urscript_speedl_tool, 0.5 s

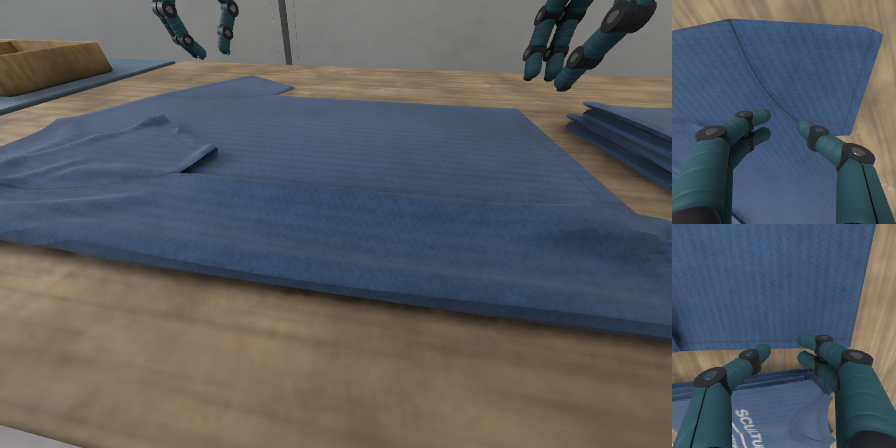R 243 52 294, 0 100 -2, 16 2 99, 29, tips 0 -24 146, 12 23 147, -12 23 147. L -204 51 460, -1 100 -1, 66 2 75, 29, tips 0 23 145, 12 -23 147, -12 -23 147. Base. Head 22 45. Camera 131, 0 71 71, 100 0 0

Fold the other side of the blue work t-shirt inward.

speedl(in_tool([-0.002, 0.003, 0.022, -0.04, 0.00, 0.00]), a=5) # right
rq_move(196) # right
set_thumb([0.000, 0.000, 0.000]) # right
set_index([0.000, 0.000, 0.000]) # right
set_middle([0.000, 0.000, 0.000]) # right
speedl(in_tool([0.000, 0.001, 0.023, -0.03, 0.00, 0.00]), a=5) # left
rq_move(196) # left
set_thumb([0.000, 0.000, 0.000]) # left
set_index([0.000, 0.000, 0.000]) # left
set_middle([0.000, 0.000, 0.000]) # left
set_base([0.000, 0.000, 0.000])
set_head([0.00, 0.00])
